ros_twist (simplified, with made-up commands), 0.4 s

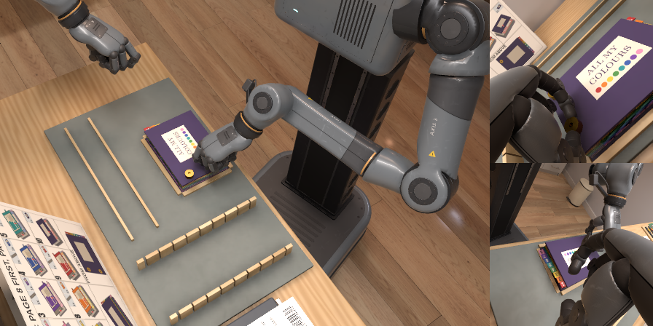R 379 -366 174, 0 0 -100, -31 95 0, 18, tips 17 22 108, 26 70 109, 6 44 75, -13 40 66. L 361 -83 44, 2 -1 -100, -89 45 -3, 6, tips 18 -28 108, 25 -58 109, 6 -45 64, -13 -42 57. Camera 903 357 1091, -47 -31 -83, -63 77 6

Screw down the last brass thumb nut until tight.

right_twist: {linear: {x: 0.000, y: 0.000, z: 0.000}, angular: {x: 0.00, y: 0.00, z: 0.00}}
right_gripper: {position: 0.018}
right_thumb: {thumb_x: 0.000, thumb_y: 0.000, thumb_z: 0.000}
right_index: {index_x: 0.000, index_y: 0.000, index_z: 0.000}
right_middle: {middle_x: 0.000, middle_y: 0.000, middle_z: 0.000}
right_ring: {ring_x: 0.000, ring_y: 0.000, ring_z: 0.000}
left_twist: {linear: {x: 0.002, y: -0.004, z: 0.002}, angular: {x: 0.01, y: 0.01, z: -0.64}}
left_gripper: {position: 0.000}
left_thumb: {thumb_x: 0.000, thumb_y: 0.000, thumb_z: 0.000}
left_index: {index_x: 0.000, index_y: 0.000, index_z: 0.000}
left_middle: {middle_x: 0.000, middle_y: 0.000, middle_z: 0.000}
left_ring: {ring_x: 0.000, ring_y: 0.000, ring_z: 0.000}
